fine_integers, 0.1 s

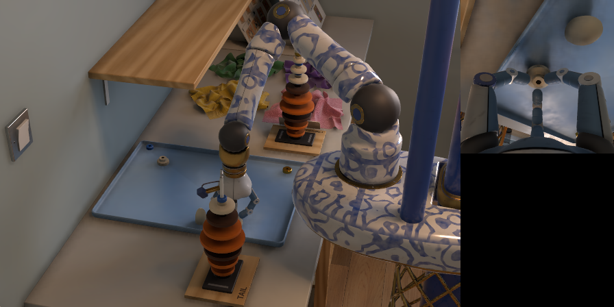R 380 54 21, 0 0 -100, 26 -97 1, 26, tips 0 -21 132, 18 10 133, -18 10 133. Base. Camera -99 1492 1184, 27 -80 -54, -95 -32 -1
37987,5419,2081,31100,4070,4,2597,0,-2132,13206,1841,1029,13256,-1768,1046,13253,0,0,0

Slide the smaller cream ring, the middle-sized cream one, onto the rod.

37943,5334,1658,31096,4067,17,2584,0,-2130,13206,1808,963,13246,-1738,1036,13240,16,0,1
